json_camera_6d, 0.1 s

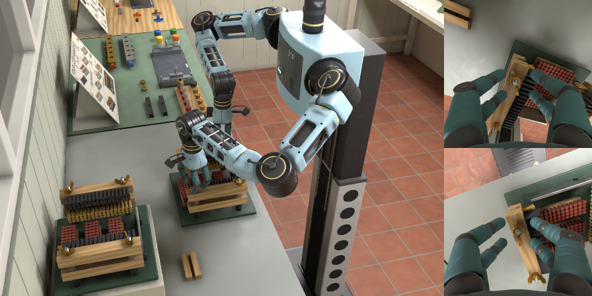R 3 -34 1679, 1 81 59, -7 59 -81, 35, tips 18 -25 131, 19 25 131, -19 25 131, -19 -26 131. L -84 108 1482, 1 80 60, -56 -49 66, 34, tips 19 25 131, 19 -25 131, -19 -25 131, -19 26 131. Base. Camera 1115, -1 -81 -59
{"right": {"position": [0.003, -0.034, 1.679], "rotation": [0.997, 0.032, -0.064, -0.071, 0.587, -0.806], "gripper": 0.035, "thumb": [0.018, -0.025, 0.131], "index": [0.019, 0.025, 0.131], "middle": [-0.019, 0.025, 0.131], "ring": [-0.019, -0.026, 0.131]}, "left": {"position": [-0.084, 0.108, 1.482], "rotation": [-0.826, 0.341, -0.448, -0.563, -0.491, 0.665], "gripper": 0.034, "thumb": [0.019, 0.025, 0.131], "index": [0.019, -0.025, 0.131], "middle": [-0.019, -0.025, 0.131], "ring": [-0.019, 0.026, 0.131]}, "base": [0.000, 0.000, 0.000]}

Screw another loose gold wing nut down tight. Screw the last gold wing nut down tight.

{"right": {"position": [0.003, -0.033, 1.679], "rotation": [0.998, -0.045, 0.041, 0.060, 0.594, -0.802], "gripper": 0.035, "thumb": [0.018, -0.026, 0.131], "index": [0.019, 0.026, 0.131], "middle": [-0.019, 0.025, 0.131], "ring": [-0.019, -0.025, 0.131]}, "left": {"position": [-0.082, 0.112, 1.480], "rotation": [-0.734, 0.405, -0.545, -0.679, -0.430, 0.595], "gripper": 0.035, "thumb": [0.019, 0.025, 0.131], "index": [0.019, -0.025, 0.131], "middle": [-0.019, -0.025, 0.131], "ring": [-0.019, 0.026, 0.131]}, "base": [0.000, 0.000, 0.000]}
